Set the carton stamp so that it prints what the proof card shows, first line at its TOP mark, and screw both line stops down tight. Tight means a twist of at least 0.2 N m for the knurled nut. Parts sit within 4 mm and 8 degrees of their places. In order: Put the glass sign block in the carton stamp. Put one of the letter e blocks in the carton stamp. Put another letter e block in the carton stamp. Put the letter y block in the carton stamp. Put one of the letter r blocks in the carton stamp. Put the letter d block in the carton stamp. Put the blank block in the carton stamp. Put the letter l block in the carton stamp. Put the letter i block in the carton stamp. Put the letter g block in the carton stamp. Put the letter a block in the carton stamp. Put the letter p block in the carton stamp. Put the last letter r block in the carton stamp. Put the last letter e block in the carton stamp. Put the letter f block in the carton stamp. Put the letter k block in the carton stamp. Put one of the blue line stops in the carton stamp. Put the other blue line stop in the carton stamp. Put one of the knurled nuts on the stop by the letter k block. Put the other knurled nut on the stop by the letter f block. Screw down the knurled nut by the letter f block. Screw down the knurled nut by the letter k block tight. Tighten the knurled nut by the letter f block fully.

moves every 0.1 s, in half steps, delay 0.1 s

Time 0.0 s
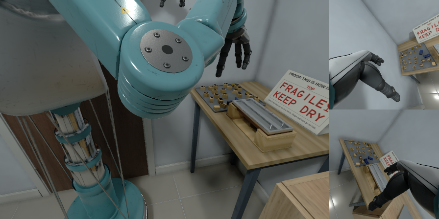C531 R549536377500600500577500564096t515488623i521606624m504606625e498511301 L508492467500600500423500436096t515512623i521394624m504394625e438493467

hold
L500504502
L501520506499500502500
L503548514496500509500
L504584522493500514500
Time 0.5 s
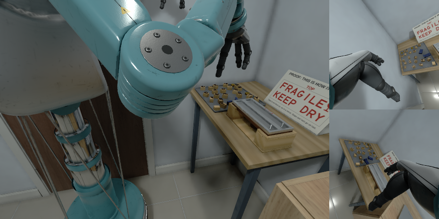C531 R549536377500600500577500564096t515488623i521606624m504606625e498511301 L508495467499600499423498436096t515512623i521394624m504394625e438494467

L500622531490498519500
L489656536489498523500
L472690536489500528500
L450722531486500533500e447580485
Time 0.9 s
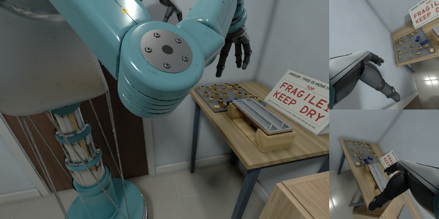C531 R549536377500600500577500564096t515488623i521606624m504606625e498511301 L506524474483598492425482437096t515512623i521394624m504394625e433503467

L420748525485500537500
L383766511485500539500
L342776495484502541500
L302774479482502542500
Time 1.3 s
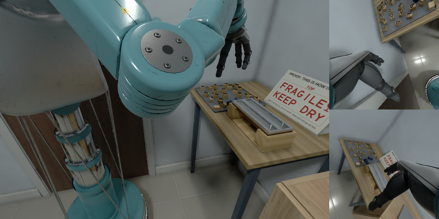C531 R549536377500600500577500564096t515488623i521606624m504606625e498511301 L485577477456588481434454440096t515512623i521394624m504394625e420520464

L268760458483502539500
L243736440484498535500
L500498502500500500500
hold
